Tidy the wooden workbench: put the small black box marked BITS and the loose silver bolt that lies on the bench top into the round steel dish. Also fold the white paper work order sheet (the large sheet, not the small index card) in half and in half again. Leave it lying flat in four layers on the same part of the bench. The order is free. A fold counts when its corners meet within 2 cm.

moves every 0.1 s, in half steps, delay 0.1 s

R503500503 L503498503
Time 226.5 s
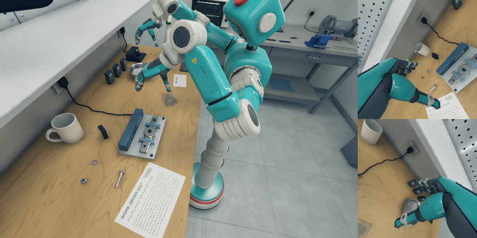C547 R473569414500600500401500517063t510492581i514569582m503570583r492570580l481569568e525558445 L488567341500600500599500483064t510508581i514431582m503430583r492430580l481431568e537566312

R503506503e494516492 L503504503e491512504
R504520501e486542489 L503520503e480536506
R504536501e483564486 L502536502e476556507
R503546503e483574486 L502546502e476564507
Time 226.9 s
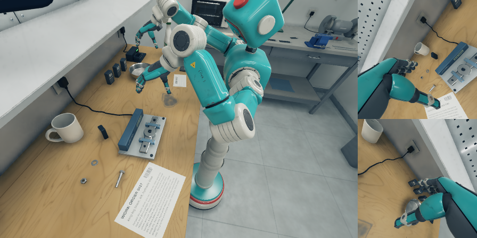C547 R473573414500600500401500517063t510492581i514569582m503570583r492570580l481569568e523566444 L487572341500600500599500483064t510508581i514431582m503430583r492430580l481431568e535572313

R505546503e485572484 L503544503e477564509
R505534503e488562479 L506532501e472558514
R506516501e491540477 L506516501e473542518
Re495518485 Le483520512
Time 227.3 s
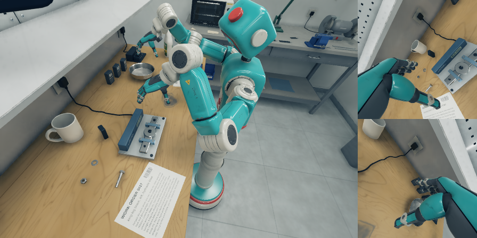C547 R473580414500600500401500517063t510492581i514569582m503570583r492570580l481569568e521579440 L488579341500600500599500483064t510508581i514431582m503430583r492430580l481431568e530584315

hold
hold
hold
hold
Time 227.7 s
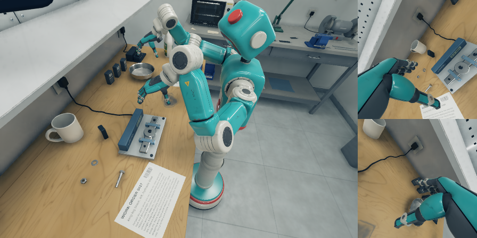C547 R473580414500600500401500517063t510492581i514569582m503570583r492570580l481569568e520579440 L488579341500600500599500483064t510508581i514431582m503430583r492430580l481431568e529584315

R507524530t500504501i500498501m500499500r500497500l500498501e502516535 L484532482t500496501i500502501m500501500r500503500l500502501
R511546558t500519503i500491503m500495501r500494500l500496502e508530572 L465564463t500482503i500509503m500505501r500506500l500504502e532524479
R512558573t500504501i500495501m500495500r500495500l500497502e519532586 L457578455t500495501i500505501m500505500r500505500l500503502e536522476
R512558573t500503500i500496500m500495500r500495500e525526580 L457578455t500497500i500504500m500505500r500505500
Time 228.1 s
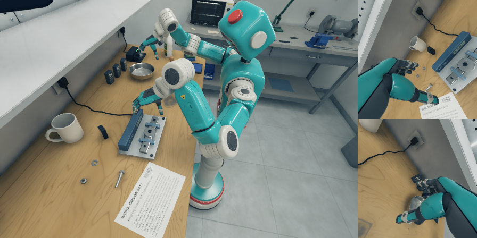C547 R474588423500600500401500517052t510503584i514563584m503566583r492565580l481566569e522584452 L481590335501600500599499483052t510497584i514437584m503434583r492435580l481434569e535588311

R513560571i500499499m500496500l500499501e529532572 L457580453i500501499m500504500r500504500l500501501
R513558571i500498499m500495500r500495500l500497501 L455580453t500500499i500502499m500505500r500505500l500503501
R513558571t500501500i500497500r500496500l500496502 L455580453t500498500i500503500r500504500l500504502
R513556571t500502500i500496500m500496500r500495500 L455578453t500498500i500504500m500504500r500505500
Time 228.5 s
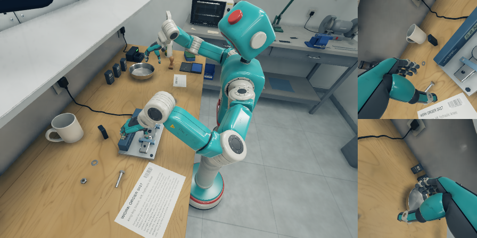C547 R476601438500600500401500517051t510500583i514561583m503561583r492560580l481563571e529591466 L471607324501600500599499483050t510499582i514439583m503439583r492440580l481437571e537592310

R513558571i500495500m500495500r500496500l500495502 L457578455t500497500i500505500m500505500r500504500l500505502
R511558570t500508500m500495500r500495500 L457578455m500505500r500505500
R511558570i500496500m500495500r500495500l501495501 L457578455i500504500m500505500r500504500l501505501
R511552566t500501500i500498500m500499500r500497500l501496500 L458572458t500498500i500504500m500504500l500504500
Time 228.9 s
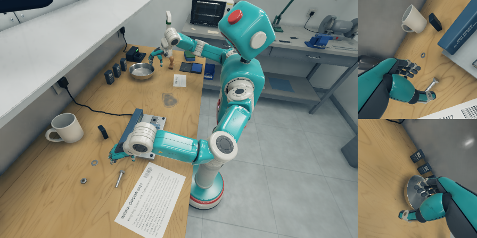C547 R477613452500600500401500517039t510506583i514556583m503555583r492555580l482558572e538599475 L461624314500600500599500483042t510496583i514444583m503445583r492445580l482442572e531597313

R509532543t501517498i500488499m500494499 L475546474t500497500
Rt500501500i500498500m500498500
R503500503t500500499 Lt500497500
Rt500494500m500501500
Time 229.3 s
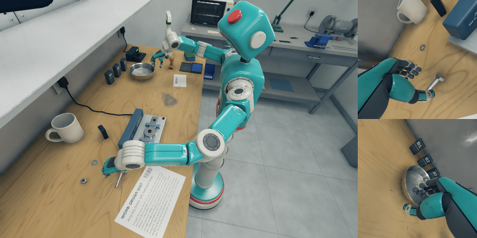C547 R478617458500600500401500517030t510512583i514551583m503552583r492554580l482555572e542600478 L458630311500600500599500483037t510493583i514447583m503447583r492446580l481445572e527599317

R504500501 Lt500493499i500504499m500502499
Rt500499500 Lt501483497i500510499m500505499
Lt500499500i500499500m500499500
L507498504t500504500m500498500
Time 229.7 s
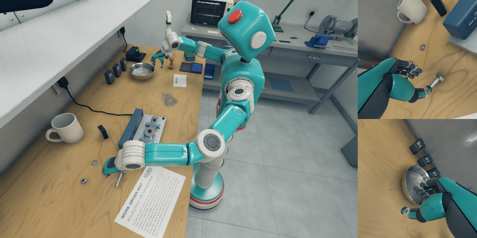C547 R478617458500600500401500517034t510509582i514553583m503553583r492554580l482555572e542601478 L458630311500600500599500483021t511482581i514453582m503450582r492446580l481445572e527599317

L509496506
Lm500499500
hold
hold
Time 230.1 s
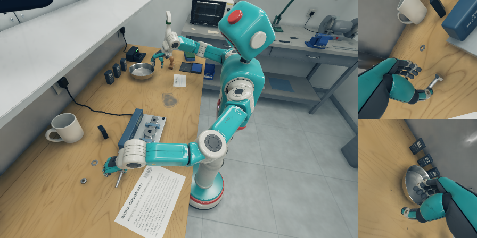C547 R478617458500600500401500517034t510509582i514553583m503553583r492554580l482555572e542600478 L458629311500600500599500483034t510491582i514447583m503447583r492446580l481445572e528599316

L502518500
L500536498500498502500
L502540500
L504536501
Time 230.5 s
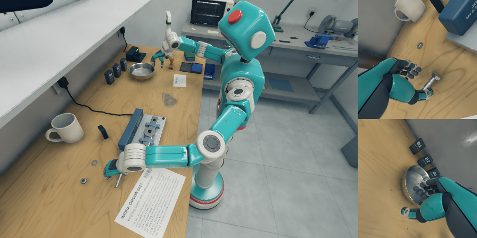C547 R478617458500600500401500517034t510509582i514553583m503553583r492554580l482555572e542600478 L458635311500600500599500484034t510491582i514447583m503447583r492446580l481445572e528601316

L504528501
L503520503
L503510503
hold
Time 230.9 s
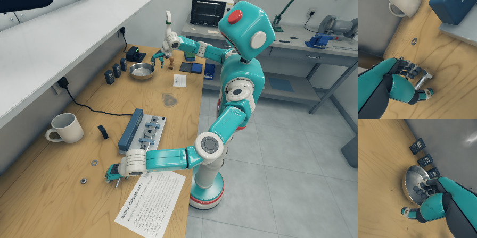C547 R478617458500600500401500517034t510509582i514553583m503553583r492554580l482555572e542600478 L458640311500600500599500484034t510491582i514447583m503447583r492446580l481445572e528603317

hold
Lt500495500i500505500m500505500r500505500l500505500
hold
Lt500495500i500505500m500505500r500505500l501505500
Lt500496500i500505500m500505500r500505500l501505500
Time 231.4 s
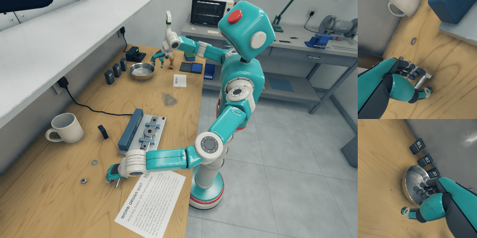C547 R478617458500600500401500517034t510509582i514553583m503553583r492554580l482555572e542600478 L458640311500600500599500484026t510487582i514451583m503452583r492451580l481450572e528603317

Lt500496500i500505500m500505500r500505500l500505500
Lt500496500i500505500m500505500r500505500l500505500
Lt500496500i500505500m500505500r500505500l500505500
Lt500496500i500505500m500505500r500505500l500505500
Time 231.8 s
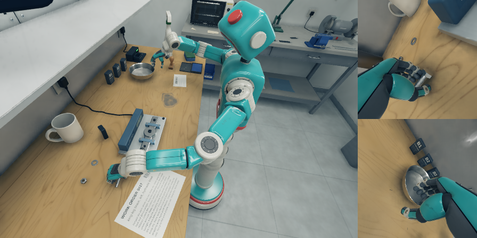C547 R478617458500600500401500517034t510509582i514553583m503553583r492554580l482555572e542600478 L458640311500600500599500484017t510484582i514457583m503457583r492457580l482456572e528603317

Lt500495500i500505500m500505500r500505500l500505500
Li500506500m500505500r500505500l500505500
Lt500495500i500506500m500505500r500505500l500505500
Lt500495500i500506500m500505500r500505500l500505500
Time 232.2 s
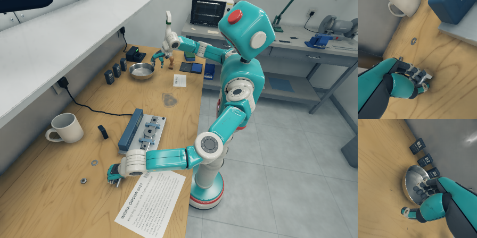C547 R478617458500600500401500517034t510509582i514553583m503553583r492554580l482555572e542600478 L458640311500600500599500484009t510480582i514461583m503462583r492462580l482461572e528603317

Lt500497499m500501499r500506500l500506500
Lt501490496i500506497m500502498
Lt501483493i499508496m500503498r500503499
Lt502480492i499509495m500504498r501503499
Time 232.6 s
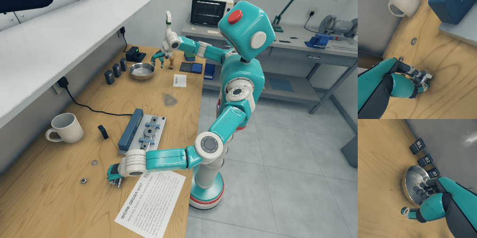C547 R478617458500600500401500517034t510509582i514553583m503553583r492554580l482555572e542600478 L458640311500600500599500484006t511479582i514464584m503464582r491467581l481467572e528603317

Lt501481492i499510495r501503498
L506492501t500483493m500504498
L506482501
L503472503
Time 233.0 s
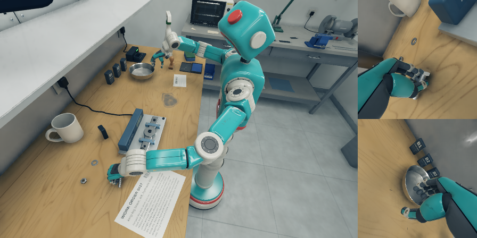C547 R478617458500600500401500517034t510509582i514553583m503553583r492554580l482555572e542600478 L458639311500600500599500484003t512477582i514464583m502464582r492467580l482468572e528602317

L503464503
L505452503
L505438503
L503432503
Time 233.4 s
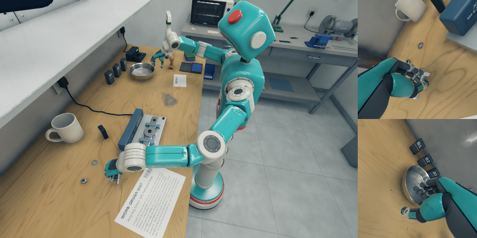C547 R478617458500600500401500517034t510509582i514553583m503553583r492554580l482555572e542600478 L458629311500600500599500484003t512477582i514464583m502465582r492467580l482468572e528599316

L503436503
L503458503
Lt498484493
hold
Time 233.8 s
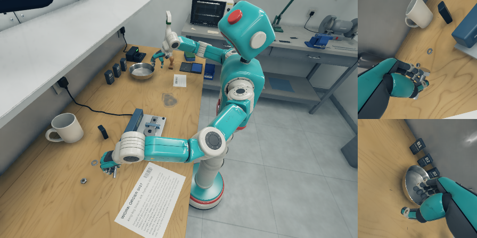C547 R478617458500600500401500517034t510509582i514553583m503553583r492554580l482555572e542600478 L458621311500600500599500484003t511477582i514464583m502465582r492467580l482468572e527596317

hold
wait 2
L506500501
hold
hold
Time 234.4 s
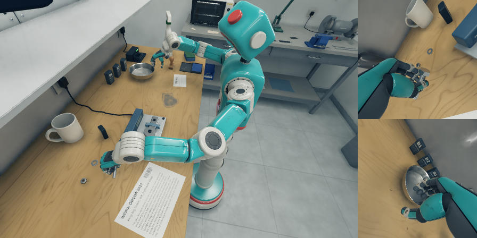C547 R478617458500600500401500517034t510509582i514553583m503553583r492554580l482555572e542600478 L458621310500600500599500484003t511477582i514464583m502465582r492467580l482468572e527596317

hold
L510492545500502500500e508496494
L516486590500504500500t497484493
L520486609500506500500
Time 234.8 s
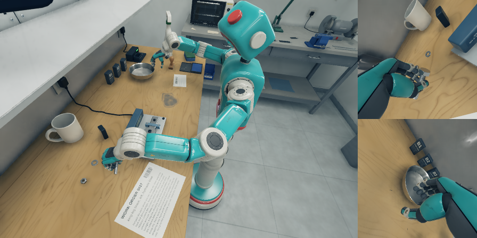C547 R478617458500600500401500517034t510509582i514553583m503553583r492554580l482555572e542600478 L459620316500600500599500483003t511477582i514464583m502465582r492467580l482468572e528596316

L520488609
L518490609500504500500
L517492606500506498500
L517494606500506500500
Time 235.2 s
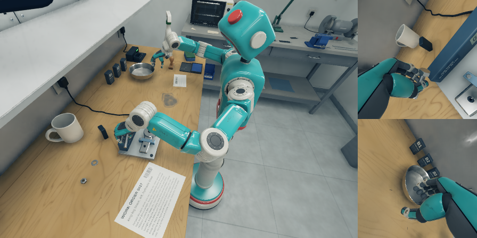C547 R478617458500600500401500517034t510509582i514553583m503553583r492554580l482555572e542600478 L462618342500600500598500479003t510477582i514464582m502464582r492466580l482468572e527596316

L519496607502506500500
L519498607502506500500
L517498606500506500500
L517500606500506500500
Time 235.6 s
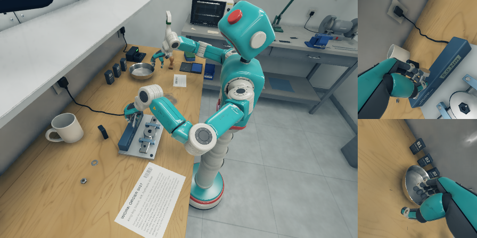C547 R478617458500600500401500517034t510509582i514553583m503553583r492554580l482555572e542600478 L465618364500600500597500475003t510477582i514464582m502464582r492466580l482468572e520598324

L519500607500506500500e458500558
L519504605500506500500r501504498
L518510603500506500500
L516518600
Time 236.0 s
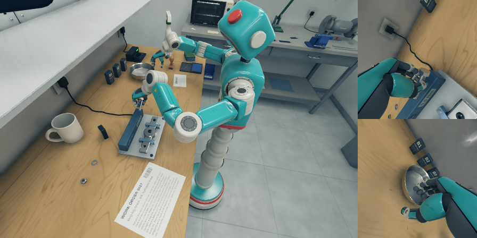C547 R478617458500600500401500517034t510509582i514553583m503553583r492554580l482555572e542600478 L468619386500600499596500471003t510477582i514464582m502464582r492466580l482468572e512599336

L517524596502504500500
L517528594502506500500
L516532590500506500500
L513540571500504500500
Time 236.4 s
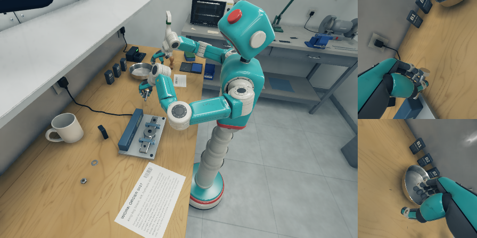C547 R478617458500600500401500517034t510509582i514553583m503553583r492554580l482555572e542600478 L471625407500600500595500467003t511477582i514464582m502464582r492466580l482468572e508602352

L508550545
L506554518
L505554503
L503542497
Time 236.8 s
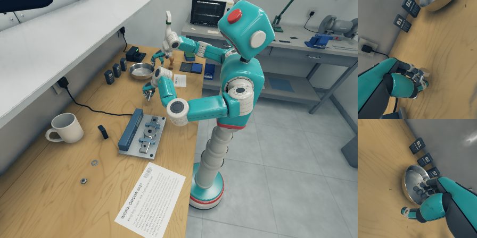C547 R478617458500600500401500517034t510509582i514553583m503553583r492554580l482555572e542600478 L472636413500600500594500467003t511477582i514464582m502464582r492466580l482468572e508607357

R503498497 L503528497t497488495i499507497m501503499r500503498
L503512497t499496499i500502499m500501500r500501499
Lt500501500i500499500m500499500r500499500l500499500
Lt500503500i500497500m499497500r500497500l500497500
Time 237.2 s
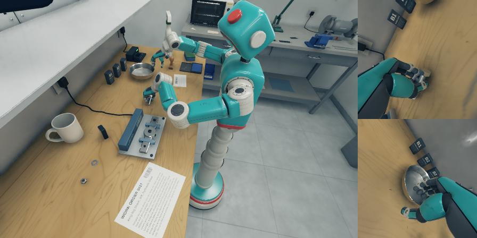C547 R478617458500600500401500517034t510509582i514553583m503553583r492554580l482555572e542600478 L472640413500600500594500467005t511478582i514463583m502464582r492466580l482468572e509609356

Lt500505500i500495500m500494500r500495500l500495500
Lt499515500i500483500m500486500r500481500l500481500
Lt499513500i500486500m500486500r500484500
Lt500508500m501489500r500488500l500486500
